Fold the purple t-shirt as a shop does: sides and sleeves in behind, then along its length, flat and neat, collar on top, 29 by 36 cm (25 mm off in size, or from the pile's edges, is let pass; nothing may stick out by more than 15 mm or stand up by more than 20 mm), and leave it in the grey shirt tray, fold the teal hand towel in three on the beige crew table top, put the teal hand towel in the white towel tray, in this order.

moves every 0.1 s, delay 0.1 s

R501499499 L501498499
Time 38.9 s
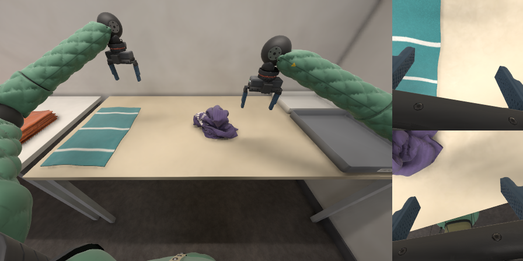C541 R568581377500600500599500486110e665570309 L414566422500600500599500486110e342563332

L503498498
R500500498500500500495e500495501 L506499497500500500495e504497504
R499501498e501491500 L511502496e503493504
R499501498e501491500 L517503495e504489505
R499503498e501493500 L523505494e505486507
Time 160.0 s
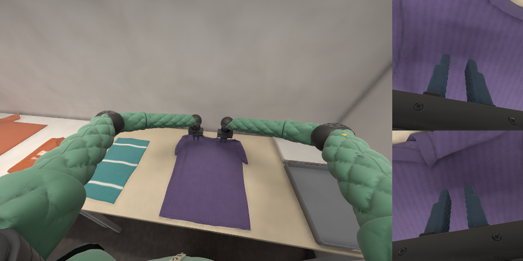C541 R556695433502599515599500486020e629589334 L502695440503599515599500484022e403593363

R499510500 L500510500500500500503
R500511501 L500510502
R501512502 L501511502
R501511502 L501512502
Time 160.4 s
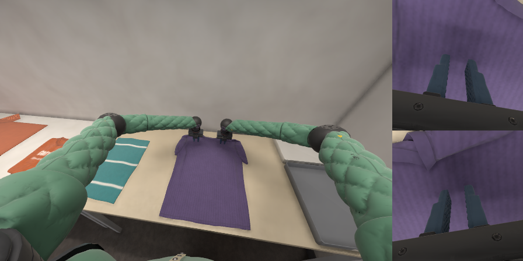C541 R556700434502599515599500486020e627592334 L502699440503599514599500485022e405596363

R501511503 L500511502501500500495e517509502
R500510503 L500510503e518509502
R500506502 L500505504
R501502500 L500503500
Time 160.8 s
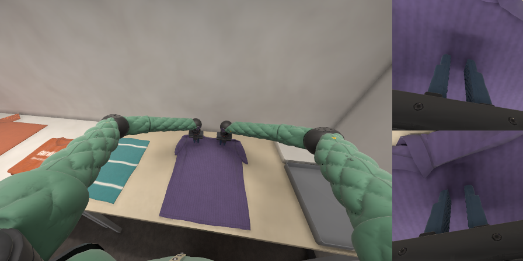C541 R556705435502599515599500486020e625595335 L502704442503599515599500485020e408598363

hold
hold
R500498499
hold
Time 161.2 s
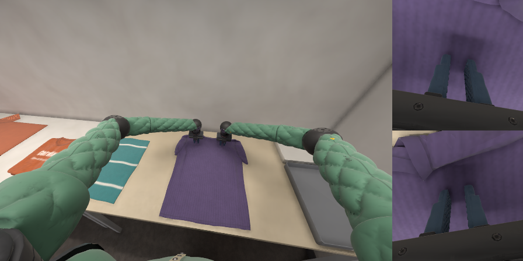C541 R556706436502599515599500486020e624596335 L502706442503599515599500485020e408599363

hold
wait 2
R500500501 L501500501
R500501503 L501501503
R500501505 L501501505
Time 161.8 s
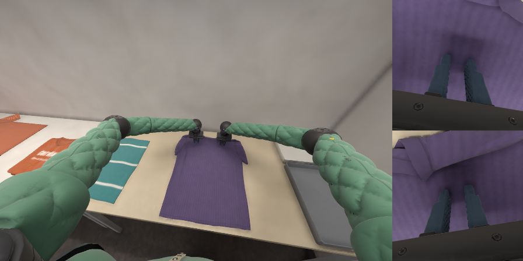C541 R556706436502599515599500486020e624596335 L503706443503599515599500485020e409599363

R501499506 L501499506
R501498506 L501499506
R501498507 L501498507
R501498508501499500500 L501498508
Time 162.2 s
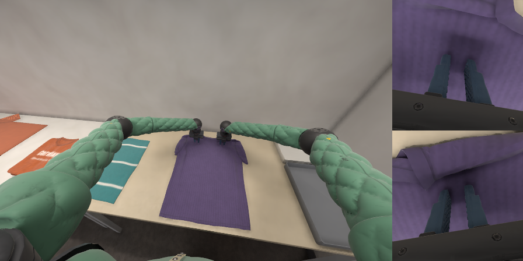C541 R556707439502599515599500486020e622597336 L503707446503599515599500485020e411600363

R502498509 L501498509501500500500
R502498510501500500500 L501498510
R502498511 L502498510
R501498511501500499500 L502498511501500500500
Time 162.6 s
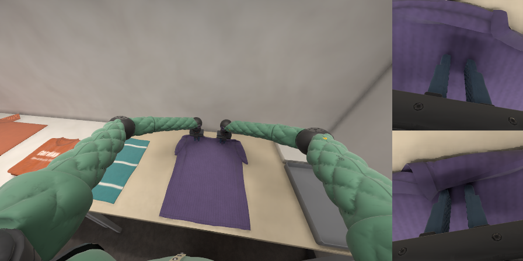C541 R557707444502599516599500486020e619597337 L504706450503599516599500485020e414600363

R501498510 L502498510
R501497510501500500500 L501498510501500500500
R502497510 L502498510501500500500
R501498510502500500500 L501498510
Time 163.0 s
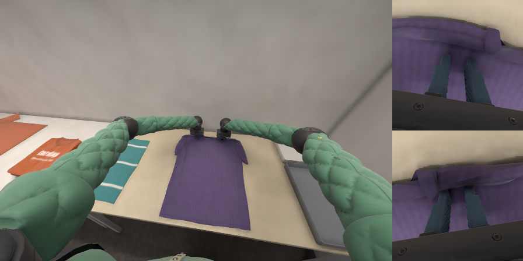C541 R558707448502599516599500486020e616598338 L505707455503599516599500485020e418601364

R501498510 L502498509502500500500
R501498509 L501498509e523505502
R502498509501500499500 L502498509
R502498509502500499500 L501497510502500500500
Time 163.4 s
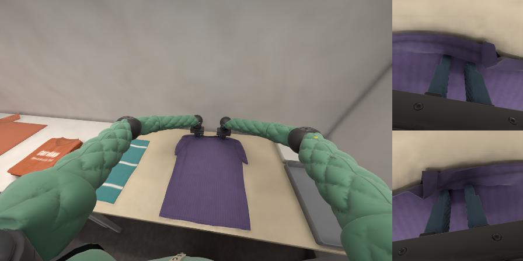C541 R558707453502598518599500486020e613598340 L505706459503598518599500485020e421601364

R502498510 L501498509
R501498510502500500500 L501497510502500500500
R501498510503500500500 L502497510502500499500
R502497509503500500500 L502498510503500499500
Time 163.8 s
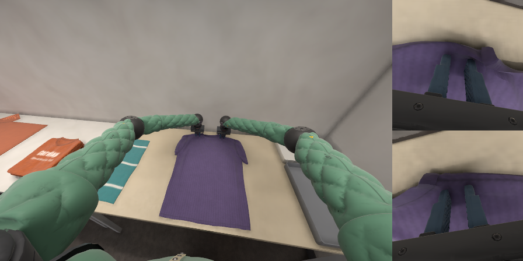C541 R559707457503598520599500486020e609599341 L506706464503598520599500485020e425601365

R502497509503500499500 L501498510503500500500
R501497509503500499500 L502497510503500500500
R500498509 L501497509503500500500
R501498509502500500500 L501498508503500500500
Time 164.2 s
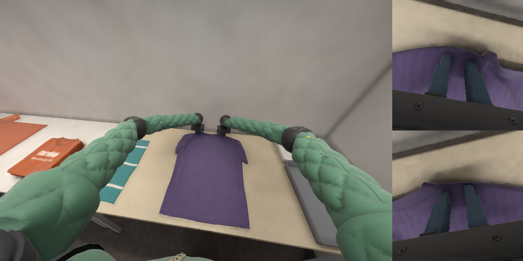C541 R560706462503597524599500486020e607599341 L507706468504597524599500485020e428602365

R501497507503500500500 L500498507503500500500
R502497506503500500500 L501497506503500499500
R501497504503500499500 L502497504
R500497502 L501497503502500500500
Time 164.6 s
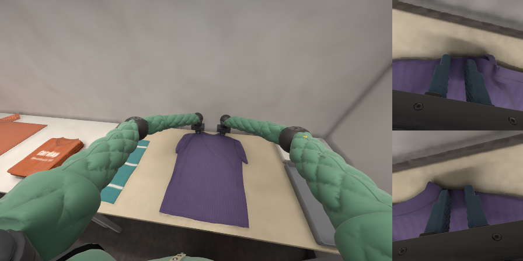C541 R560706465503596527599500486020e604600342 L507706472505596527599500485020e429603365

R500496501502500500500 L500497501502500500500
R500494500502500500500 L499494500503500500500
R500490499502500500500 L500490500
R499483499502500500500 L501483499502500500500e510497501
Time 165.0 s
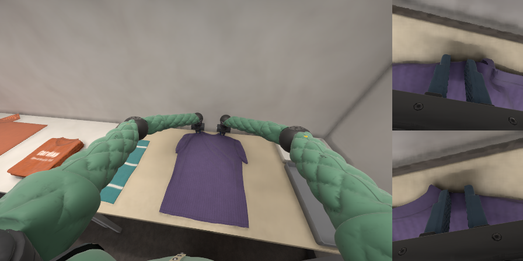C541 R560705466504595530599500487020e604600342 L507705473504595530599500485020e429602365

R501478499502500500500 L500478499502500499500e507494503
R500474499502500499500 L499474499502500499500
R500473499502500499500 L499474498502500500500
R499475498502500500500 L501475498
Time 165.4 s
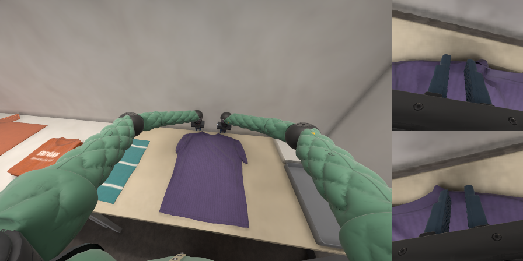C541 R560697466505595532599500486020e609595342 L507697473505594532599500485020e425597366

R500477499 L500476499501500500500
R500481499501500500500 L499481499
R500487499 L500487498
R500492498
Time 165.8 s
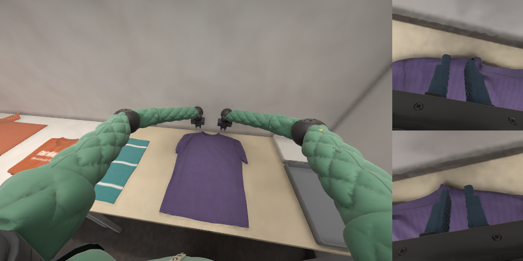C541 R560689466505594534599500486020e613590342 L507689473505594534599500485020e421593367

L500496499
hold
hold
R502500496498500500497 L497499497499500500497
R504502493496500500504 L493501495497500500494
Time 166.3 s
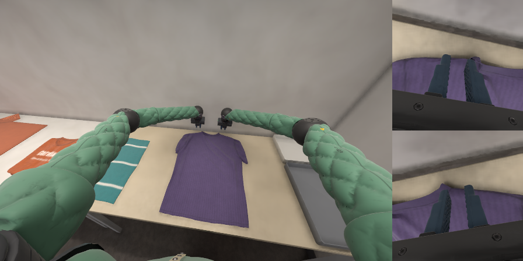C541 R560688466505594534599500486020e614589342 L507688473505594534599500485020e420592367

R506505488494500501500 L487505494494500501500e515508500
R508508485492500501497 L483508493492500501495
R510510484490500501500 L482510492490500502500
R509511484490500502500 L482512491489500502500
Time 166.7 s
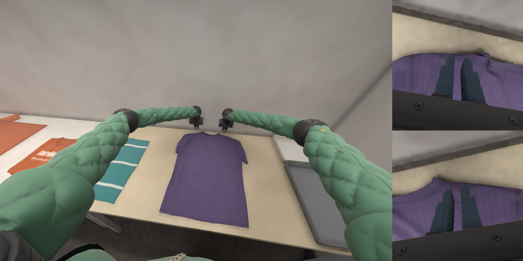C541 R563691463504596526599500486011e615590341 L503691471504596527599500485011e420593367

R508512485491500502500 L485512492491500501500
R507512487492500501500 L487512493492500501500
R504511491494500500500 L492511494494500501500
R503511494495500500503 L496511496496500501503
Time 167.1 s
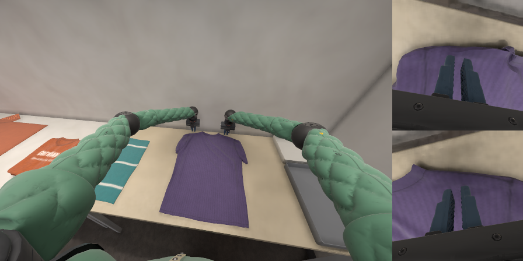C541 R566697457501599513599500487011e614594340 L496697468502599513599500485011e421597366

R502514495496500500500 L497514496496500501500
R501515496497500500500 L498515497496500501500
R501514496497500500495 L498513497497500501495
R501511496 L499511497498500501500
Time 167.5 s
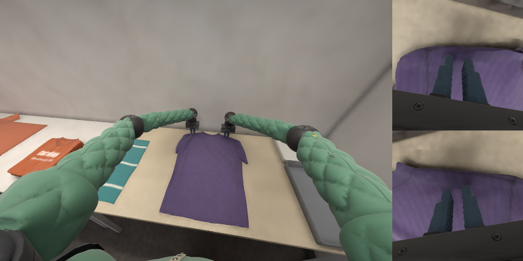C541 R567703455501600507599500487014e610598341 L495703467501600507599500485014e426601365

R501508497498500500500 L498509497
R501505497 L499505498499500500500
R500501498 L499501499
hold
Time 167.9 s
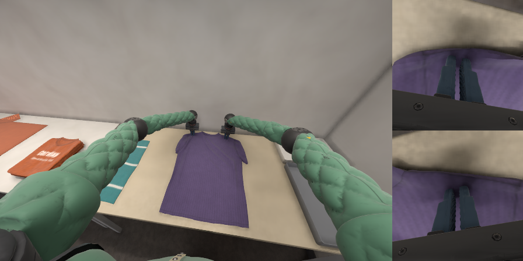C541 R567708455501600504599500487008e607601341 L494708467501600504599500485007e429604364

hold
hold
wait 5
L501497499
hold
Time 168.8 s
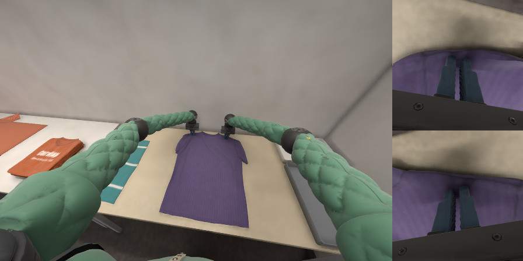C541 R568708455501600504599500487008e607601341 L494708467501600504599500485007e429604364

hold
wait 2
L498498497
L496498497
L494498497
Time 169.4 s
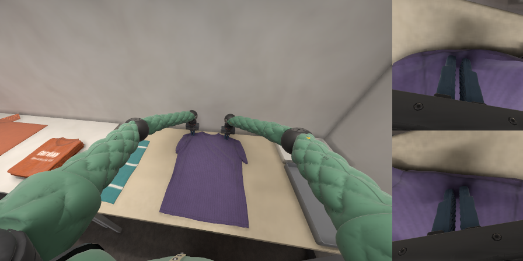C541 R568708455501600504599500487008e607601341 L494708467501600504599500485007e429604364

L493497497e514503500
L492497496
L491497496
L492498495
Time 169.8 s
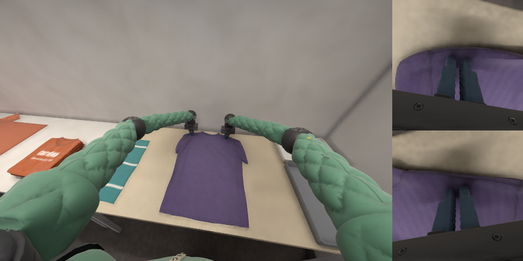C541 R568708455501600504599500487008e607601341 L492707466501600504599500485007e426602365

L493498496
L494498496
L495498497
L497498498
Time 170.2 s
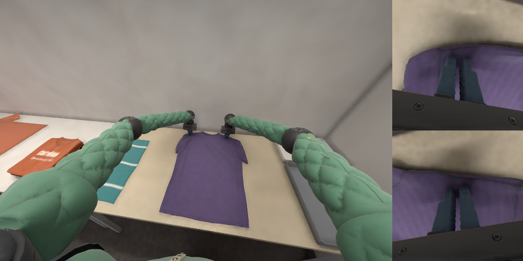C541 R568707455501600504599500487008e607601341 L489707465501600504599500485007e422602364

hold
hold
hold
R500499498 L500499498
hold
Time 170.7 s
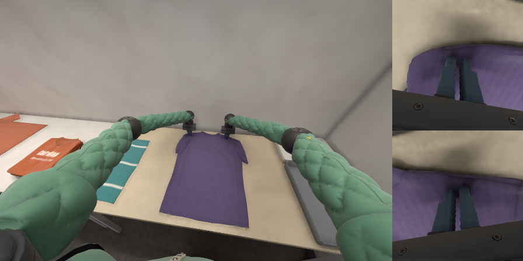C541 R568708455501600504599500487008e607601341 L488707465501600504599500485007e422602364

R500500499 L500500498
R500500499 L500500499
hold
hold
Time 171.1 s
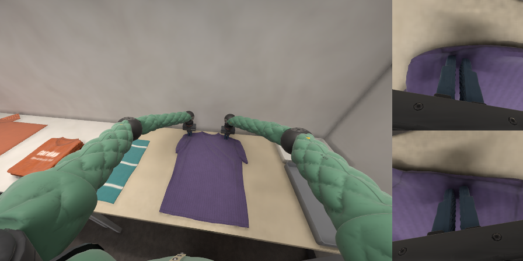C541 R568708455501600504599500487008e606601341 L488708465501600504599500485007e422602364

hold
hold
L498498498
L496498497
L494498497
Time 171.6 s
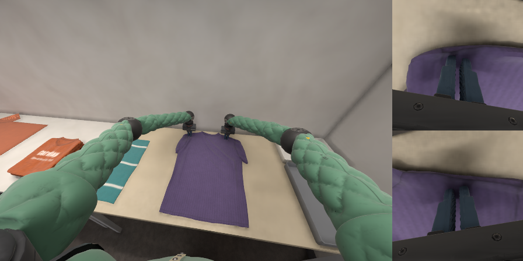C541 R568708455501600504599500487008e606601341 L488708465501600504599500485007e422602364

L494498497
L494498496
L493499496
L492499496
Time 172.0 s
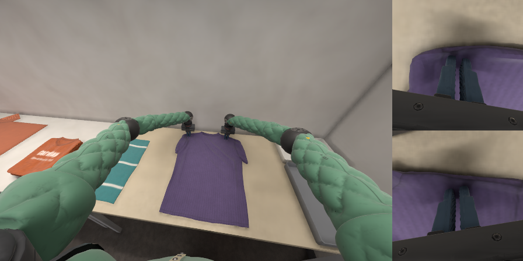C541 R568708455501600504599500487008e606601341 L485708464501600504599500485008e419602364

L492498497
L494498497
L496498497
hold
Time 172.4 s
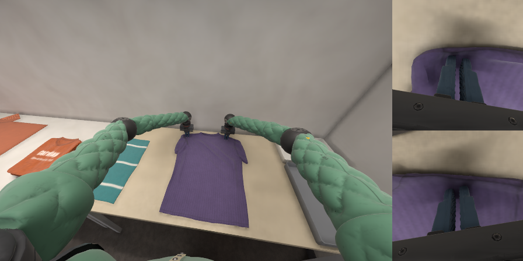C541 R568708455501600504599500487008e606601341 L483708464501600504599500485008e416602363

hold
hold
R500496498500500500504 L500494498500500500505
R500491498500500500508 L500489498501500500508
R501484497 L499482498
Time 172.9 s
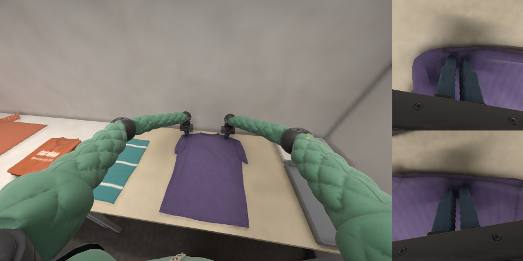C541 R567708455501600504599500487009e606601341 L482708463501600504599499485007e415602363

R501478497501500500504 L499478497501500500506e508494505
R500477496 L500477496
R500478496501500500503 L501479496500500500503
R498482494 L499485495
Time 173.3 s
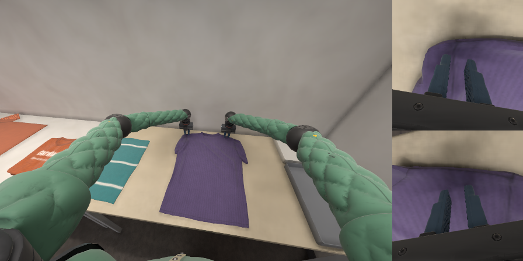C541 R568701454501600505599500487020e612596340 L482700462501600505599500485021e410597363

R496484491 L498487495500500499503
R492486485499501501500 L496489493
R489484480499500501504 L493489491499500499503
R486484475499500500500 L491489490498500499500
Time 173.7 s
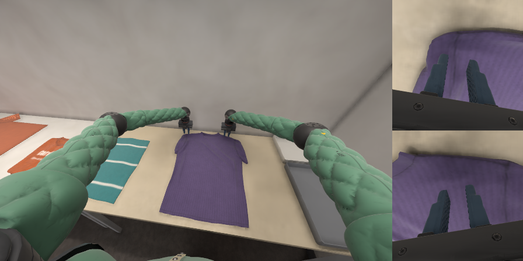C541 R565695451501600505599500486023e617593339 L481696461502600505599499485027e405595363

R482485471499500500503 L490489489498500498503
R478486466 L490490488499500498500
R477486463e505495499 L489491487499500498503
R474486460499500500500 L488491486499500498500
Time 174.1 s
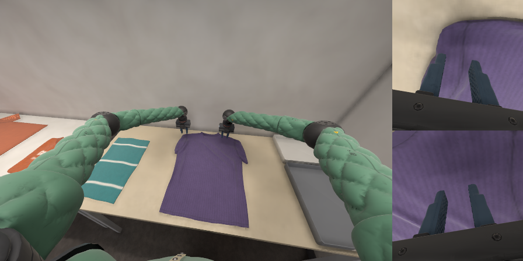C541 R558689440500600504599500486030e624589337 L477692457504600503599496485033e398593361

R473487458499500500505 L488491487498500498503
R471488455 L488493487498500498500
R470488455499500501500 L489493488499500498503e495501498
R470489455498500501500 L489493488499500498500e495501498
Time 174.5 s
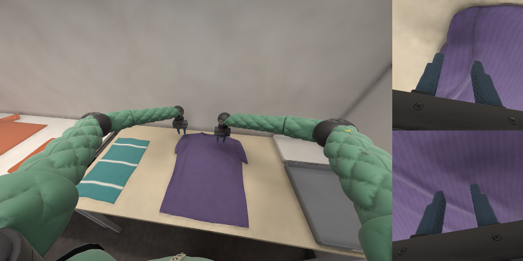C541 R547685423501600504599500486035e630584335 L472689452507600501599493485038e390592358

R469490454498500500504 L491493490499500498503e498502499
R469491453 L492495490
R469492454499500500503 L493496492499500499503
R469493455 L495497494
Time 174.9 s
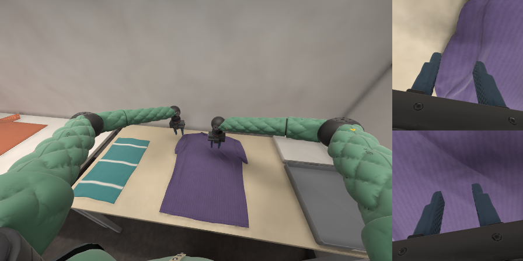C541 R534681405501600502599500486039e632583334 L468687448510600500598491485044e384590356

R470494456498500501500 L497497496
R471496459 L500497497
R473497462e486505507
R473498463
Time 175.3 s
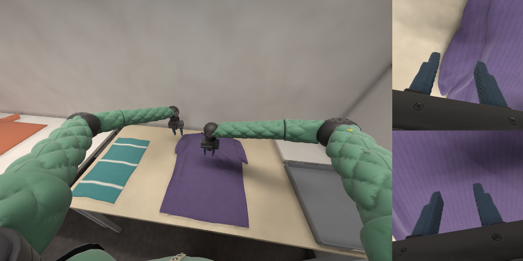C541 R522679387500600501599500486042e631584335 L466687447510599499598490485047e382590355

R472499464500500499505
R471502463
R468502462
R467503459499500500497
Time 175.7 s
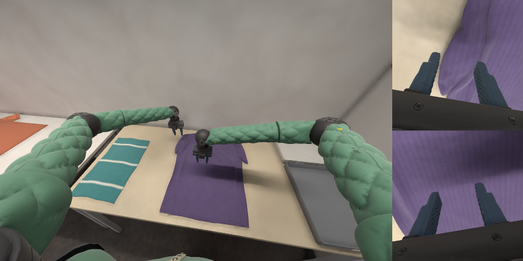C541 R510679373501600501599499486047e625585338 L466687447510599499598490485047e382590355

R465503459499500499500
R465505458
R464505458500500499507
R464506459
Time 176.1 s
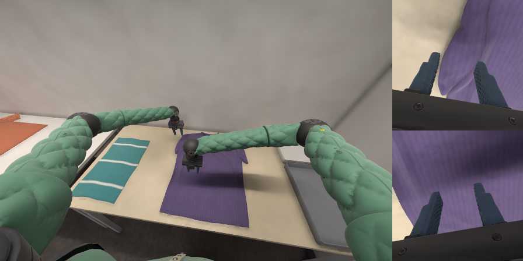C541 R495681357502600500599498486044e614591342 L467687447510599499598490485047e382590355

R464506460500500499500
R464506460
R465505462
R466506463499500500500
